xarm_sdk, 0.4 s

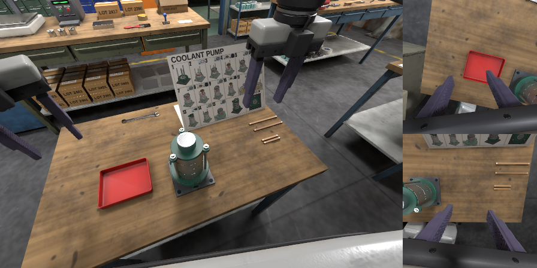R 440 -202 269, 0 0 -100, 9 -100 0, 75. L 386 286 238, 1 1 -100, 58 -81 0, 70. Base. Head -7 50. Camera 146 -9 512, 63 -8 -77, -12 -99 0
right.set_servo_cartesian([440.1, -202.2, 269.3, 179.7, 0.2, 5.3])
right.set_gripper_position(498)
left.set_servo_cartesian([386.1, 286.2, 237.9, -179.9, -0.5, 35.5])
left.set_gripper_position(468)
base.move(0.0, 0.0, 0.0)
head.move(-7.0, 50.4)

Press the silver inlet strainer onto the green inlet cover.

finish()
